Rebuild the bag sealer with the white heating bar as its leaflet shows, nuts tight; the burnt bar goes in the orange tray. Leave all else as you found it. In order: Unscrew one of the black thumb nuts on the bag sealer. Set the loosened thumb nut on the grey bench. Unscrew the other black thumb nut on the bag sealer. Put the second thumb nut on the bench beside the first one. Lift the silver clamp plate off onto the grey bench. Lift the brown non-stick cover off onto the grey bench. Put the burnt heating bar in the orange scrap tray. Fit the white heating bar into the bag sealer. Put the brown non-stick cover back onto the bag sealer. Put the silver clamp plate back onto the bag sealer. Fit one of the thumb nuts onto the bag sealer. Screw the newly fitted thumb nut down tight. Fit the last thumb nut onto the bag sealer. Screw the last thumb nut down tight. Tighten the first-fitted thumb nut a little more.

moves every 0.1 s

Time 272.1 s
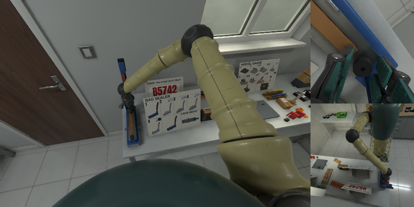C550 R448685396498599513431489571035e537548368 E492549

hold
R500500500
hold
R500500500500501500493
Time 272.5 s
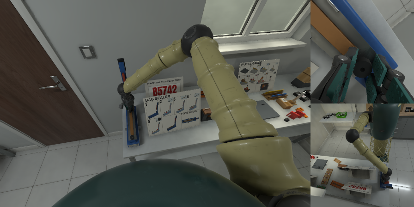C550 R448685396498599513431489571024e537548368 E492549

hold
hold
R500500500500521503500e490490497
R500500500499543506500
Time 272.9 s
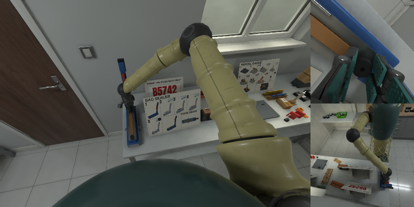C550 R447685396498599513449488585024e535547367 E492549

R500500500499552507500
R500500500499552507500e489489495
R501500500499552507500e490491495
R501500500499552507500e488490495
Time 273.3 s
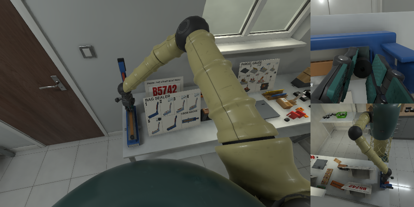C550 R448684396497599512525489596023e530541365 E492549

R500500500499552506500e486488495
R500500500499552506500e483488494
R500500500499552507500e483487492
R500499499499554507500e481487491
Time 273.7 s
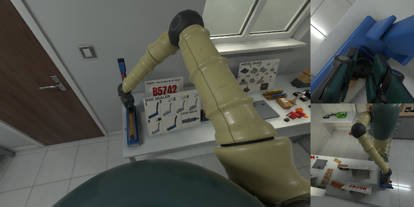C550 R448685396497599513587496549023e523537363 E492549

R500499499499555507500e479487490
R500499499499554507500e478486490
R500499499499554507500e477487489
R500500499499555508500
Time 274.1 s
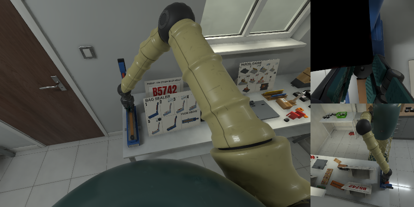C550 R448685396498599513595506469023e514531358 E492549

R501500499499555508500
R501499499499555508500
R501499499499555507500e473489484
R501499499499554507500e474491484
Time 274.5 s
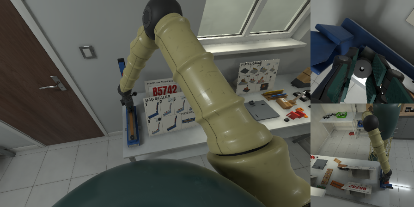C550 R448685396498599513540512409023e503526352 E492549

R501499499500540505500e479493487
R501499499500518502515e489496493
R501499499500504501512e496498497
R500499499501500500500e498498498
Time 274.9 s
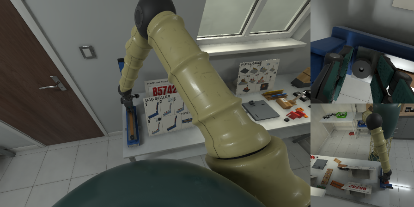C550 R448685396498599513515513402035e497525349 E492549

Re499500499
R499500500
R500500500500485498500
R500500500501463495500
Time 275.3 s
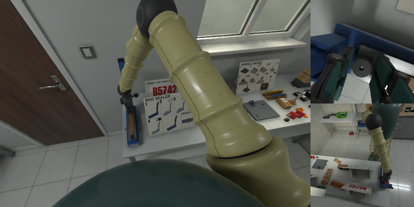C550 R448685396498599513531513406035e499525349 E492549

R501500500501450494500
R500500500501446493500e530510517
R500500501501445493500e531512518
R500500500501446493500e528513516
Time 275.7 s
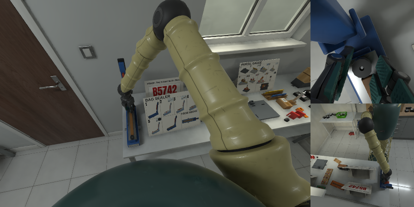C550 R448685396498599513591508459035e510529356 E492549

R500500500502446493500e527513514
R500500499502446493500e525514512
R500500500501446493500e523514511
R500500500501446493500e521514510
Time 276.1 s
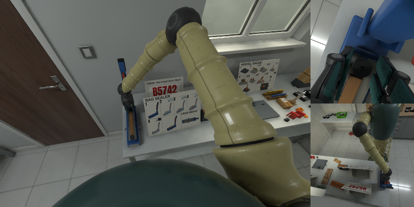C550 R448685396497599513592497539035e521535361 E492549

R500500500501446493500e519513509
R500500500501447493500e517512507
R500500500501448493500e516512506
R500500499502448493500e514511505
